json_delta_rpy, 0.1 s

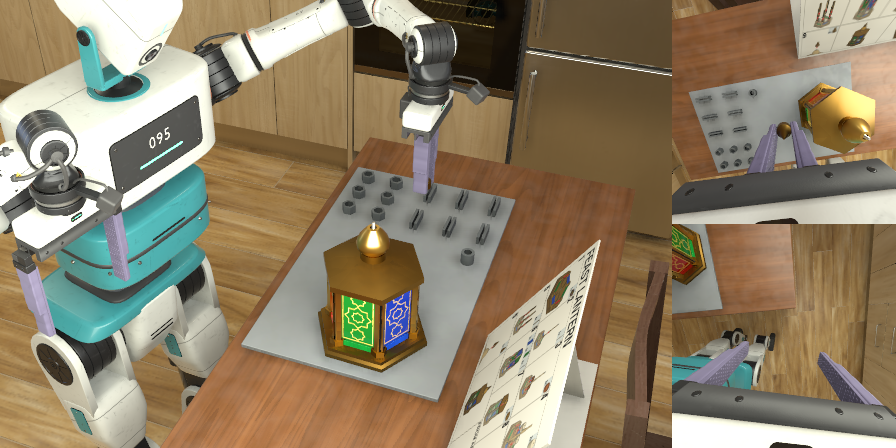R 274 -290 1167, 0 0 -100, 0 -100 0, 128. L 493 274 1130, 0 0 -100, 21 -98 0, 25. Base. Camera 1096 -835 1997, -46 65 -61, 82 57 -1

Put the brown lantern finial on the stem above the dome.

{"left": {"position": {"x": -0.6, "y": -17.1, "z": 9.0}, "grip": 0.00}}
